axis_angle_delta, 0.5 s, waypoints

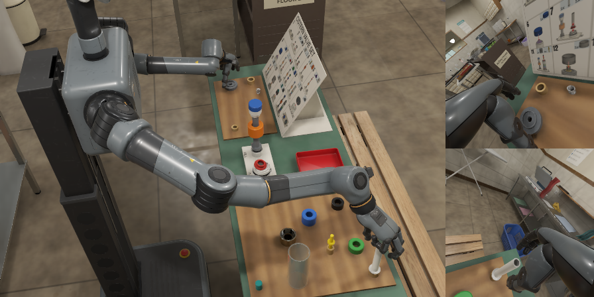R 718 -444 148, 0 0 -100, 63 -77 0, 57, tips 17 12 124, 27 85 125, 6 86 125, -13 40 67. L 448 500 58, 0 0 -100, -52 -86 0, 96, tips 17 13 122, 29 -106 123, 6 -107 124, -13 -41 67. Base. Camera 283 -1166 1310, 4 71 -70, 99 -14 -8

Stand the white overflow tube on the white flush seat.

right position: 0.0 0.0 -1.8; rotation: -0.76 -0.56 -0.33 0.1; gripper: 4.3; thumb: 0.0 0.3 0.0; index: -0.1 -0.9 0.0; middle: 0.0 -1.1 0.0; ring: 0.0 0.1 -0.1
left position: 0.0 0.0 0.0; thumb: 0.0 0.0 0.0; index: 0.0 0.0 0.0; middle: 0.0 0.0 0.0; ring: 0.0 0.0 0.0
base: 0.0 0.0 0.0
